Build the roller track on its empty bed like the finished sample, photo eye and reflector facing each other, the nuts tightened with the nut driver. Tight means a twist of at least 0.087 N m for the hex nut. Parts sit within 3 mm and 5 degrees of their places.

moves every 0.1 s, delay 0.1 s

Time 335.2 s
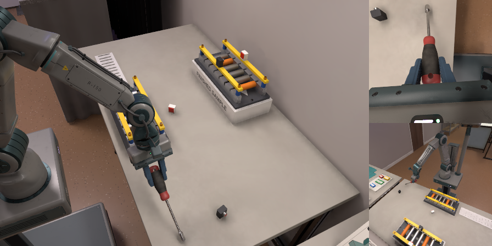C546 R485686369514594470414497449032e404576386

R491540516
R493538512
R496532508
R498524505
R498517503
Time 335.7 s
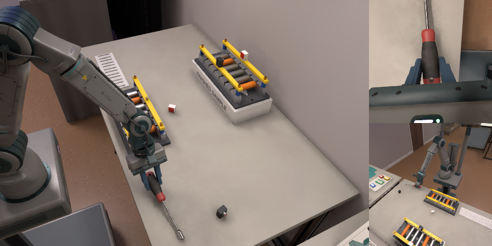C546 R481705376514594470414497449032e414580390

R499511502
R499506501
hold
hold
hold
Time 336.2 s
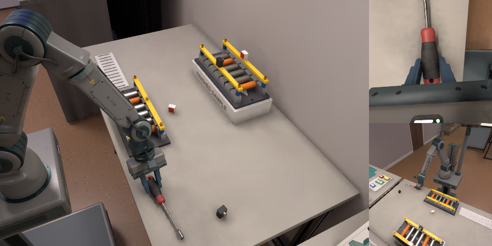C546 R480710377514594470414497449032e418582392

R500500500501500501516
hold
hold
hold
hold
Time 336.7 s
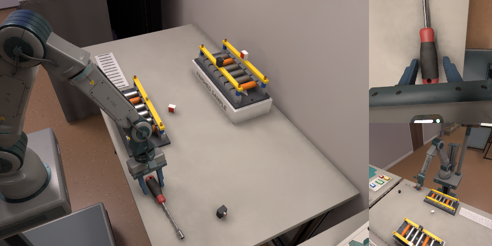C546 R480710377513595471414497449048e418582392

hold
hold
R500489500
R503477499
R514466494502499501500
R527463488504497502500
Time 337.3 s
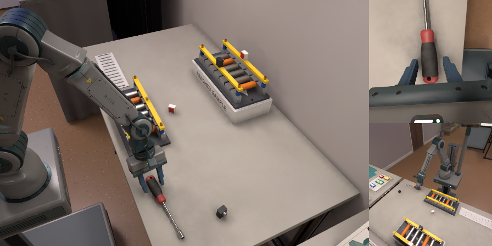C546 R480706377513595471414497449048e415581390

R541467482507496504500
R549475479508496505500
R556485478509495506500
R559492477509495506500
R559496477509495506500
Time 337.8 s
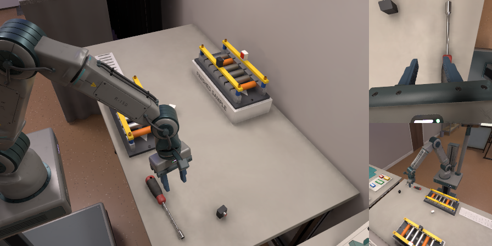C546 R501691369508598483418497443048e421584380

R558499478508495506500
R554504479507496505500
R547510481506497503500
R531515487504498501500
R515517494501499500500
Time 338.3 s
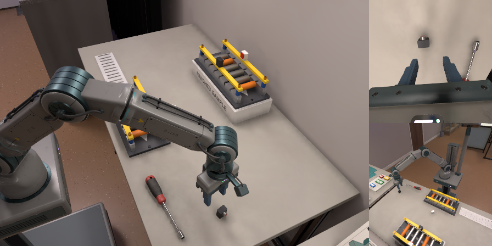C546 R529692358498600497422496437048e445605368

R504512499
hold
hold
hold
R502507500
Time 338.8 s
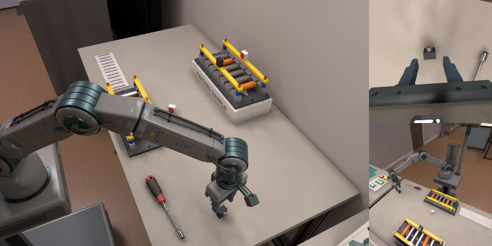C546 R533697357498600498423497436048e449610367

R503515499e504508495
R502525499
R501528499
R500524501
R500516501
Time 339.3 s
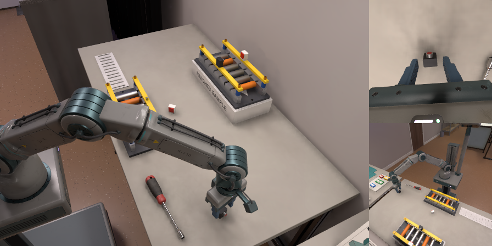C546 R533706356498600497423497436048e451614366

R500507500
R500502500
hold
R500500500500501500460
R500500500500501500460
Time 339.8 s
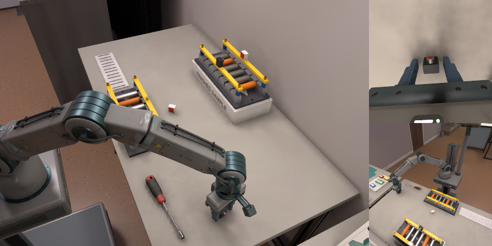C546 R534710357498600497423497436048e452616366

R500500500500500500463
hold
hold
hold
R496491503500498500500
R491482508500496500500
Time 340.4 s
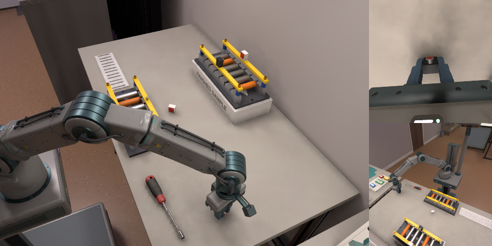C546 R533710357498600497423497436027e452616366

R481472520500491499500
R471470531500487500500
R463469539500483500500
R459471543500481501500
R458474545500480501500
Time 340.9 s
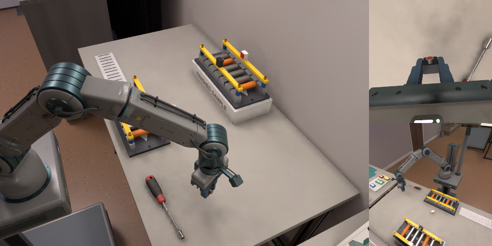C546 R520696370500600497438497422027e441601370

R458477546500480501500
R457480547500480501500
R456481547500480501500e465476512
R456482549500480501500
R456483549501480500500
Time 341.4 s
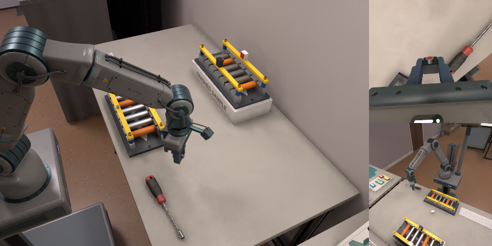C546 R498685394500600496469497405027e423585378

R456484550501480500500
R456485550500480501500
R456486549500480501500
R455487549500481501500
R454487548500481500500
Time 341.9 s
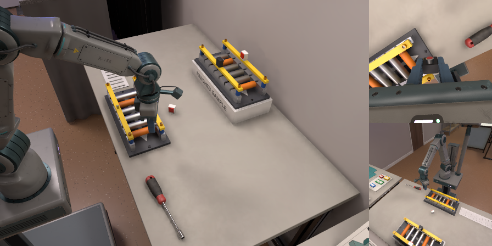C546 R475678419502600497504497400027e406577385

R454488549500481500500
R455491548500481501500
R456493547500483501500
R457498546501485501500
R460504542501488500500
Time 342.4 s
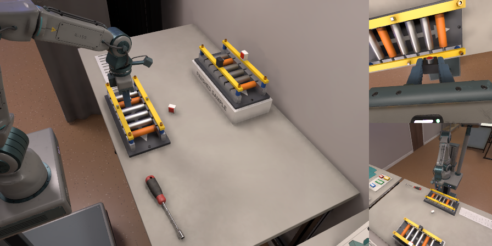C546 R452673443502600497535496407027e393573390

R473512529
R487516514
R497512504500500501500
R500505501
hold
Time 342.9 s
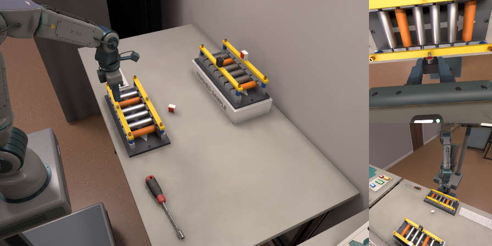C546 R442678454502600498543497410027e394574393

hold
R499506500
R498512500
R497517501501499499500
R498518501e511503501
R498515500
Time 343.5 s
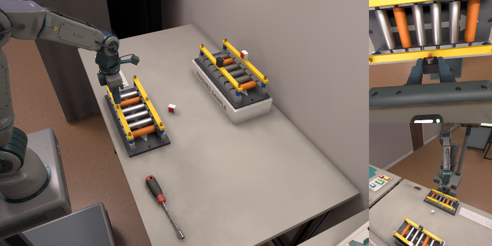C546 R441682454502600498543497410027e396574394

R500510500
R499505501
hold
hold
R499500500500500501500
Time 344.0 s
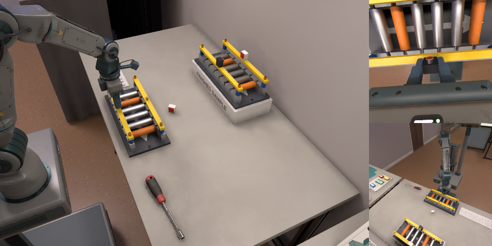C546 R441687454504600498544497410027e399575394

hold
R499501500
R499503500
R499506500
R499507500
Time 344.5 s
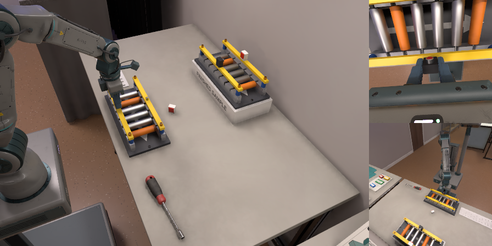C546 R441687454503600498544497410027e400575394

R499507500
hold
R499502500
hold
hold
R500500500500500500500
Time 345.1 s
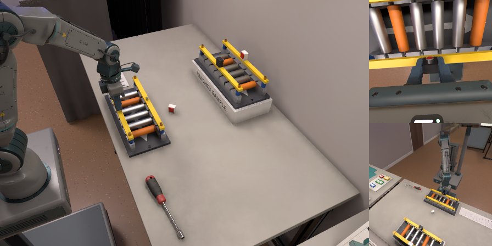C546 R441690454503600498543497410027e401576395

hold
hold
hold
R500500500500500500514
R500500500500500500511
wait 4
R499488500
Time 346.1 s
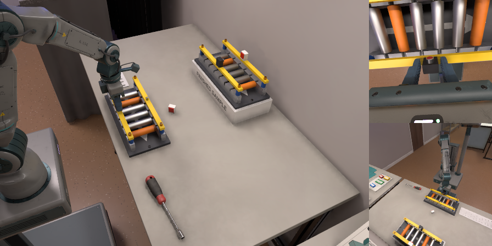C546 R441690454503600498543497410038e401576395

R502477501500498500500
R518472506500490500500
R538477512500481501510
R555491519499473501500
R563505522500469500500
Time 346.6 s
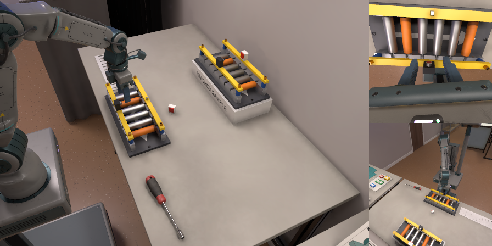C546 R451679457503600499559497419048e402576394

R565516523500469500500
R565521521500470500500
R562526520500473499500e557544514
R557530519500477499500
R539531514500485499500
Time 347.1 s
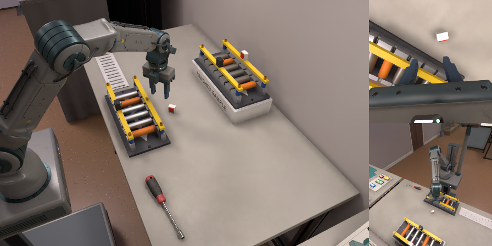C546 R483688468503600500591497459048e432593401

R520527508500493499500
R506515503
R502505501
hold
hold
R499507499
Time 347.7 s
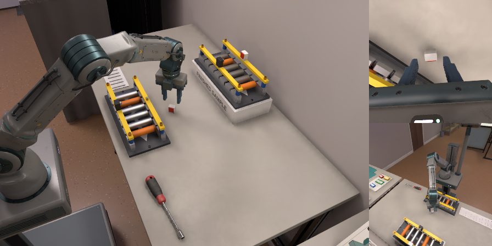C546 R491697471503600500595497468048e442604405

R499515498
R499524498
R499527499
R499524500
R499516501
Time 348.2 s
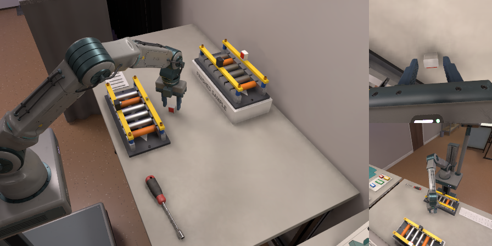C546 R490707471503600500595497468048e444607406

R500508500
hold
hold
R500499500501500500460
R500500500501500500460
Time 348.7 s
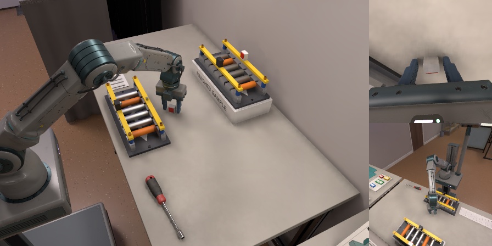C546 R490710471503600500595497468048e445609407

R500500500500500500463
hold
hold
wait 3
R496489499500503500500
R492477498500508500500
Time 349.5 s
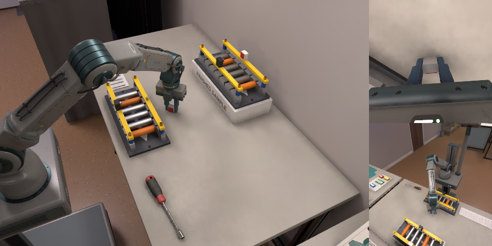C546 R490710471503600500595497468027e445609407

R482461496500518500500
R473452494500528500500
R465446493500535500500e460460491
R463447493500538501500
R465455493500536501500
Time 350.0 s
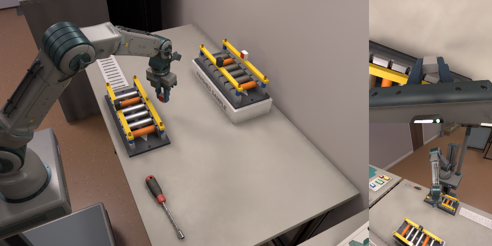C546 R480691469504600499577497436027e432594404

R468465494500530501500
R478484496500519501500
R489501498
R498508499
hold
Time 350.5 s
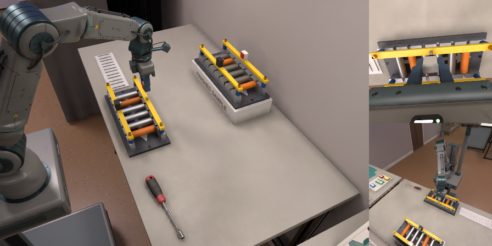C546 R467677466502600498543498410027e417583401

R500500499500500500500
hold
R500501500
R500505500
R501511500
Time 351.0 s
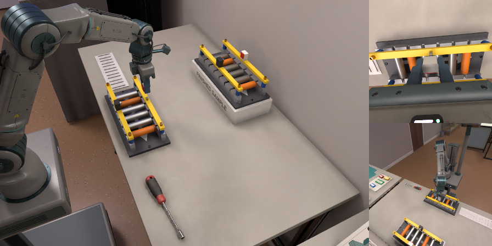C546 R467679466502600498543498410027e417584401

R501516499499501500500
R501517499
R500514500
R500509500
R500504500
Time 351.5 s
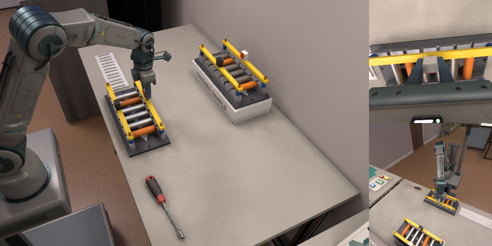C546 R468686466502600497542497409027e420586403

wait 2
R500500500
R500501500
R500503500
R500506499
R500508499
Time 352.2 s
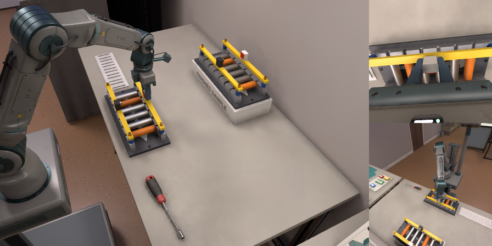C546 R467687466502600497542497409027e421586403

R500508499
hold
hold
R500502500500500500514
R500502500500500500511
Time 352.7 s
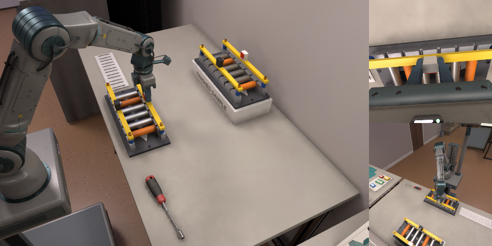C546 R467690466502600498542497409027e421586403

hold
hold
hold
hold
R500488500
R499475499
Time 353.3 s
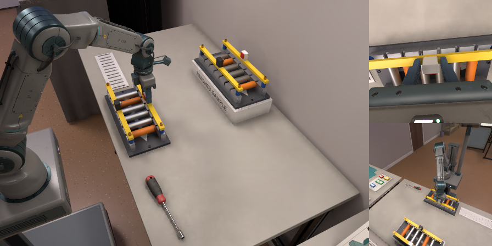C546 R467690466502600498542497409038e422587403

R494459495
R488450490500500500540
R482442485500500500540
R478441482500500500540
R475442479
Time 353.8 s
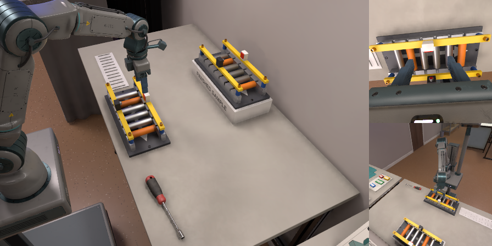C546 R463670462502600498542497409078e410579398

R473447478
R475462480
R481478485
R491492491
R497498496
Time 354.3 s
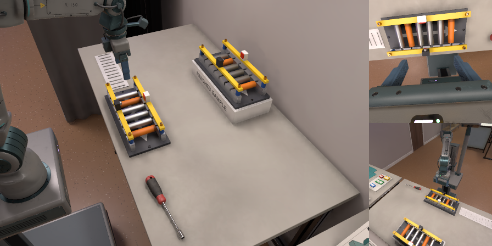C546 R451647452503600498542497409090e388572391

hold
hold
hold
hold
hold
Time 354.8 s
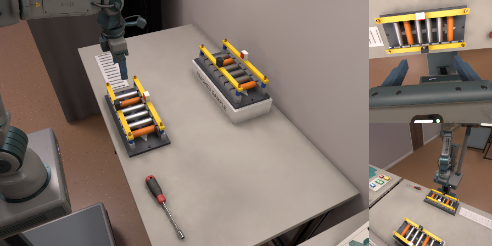C546 R450647451502600498542497409090e387572390

hold
hold
hold
hold
hold
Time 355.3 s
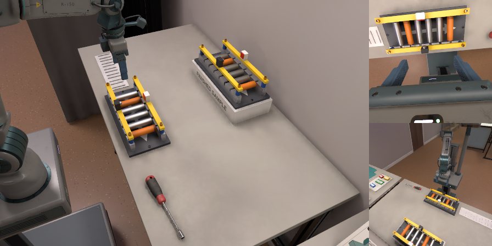C546 R451647451502600498542497409090e387572391

done
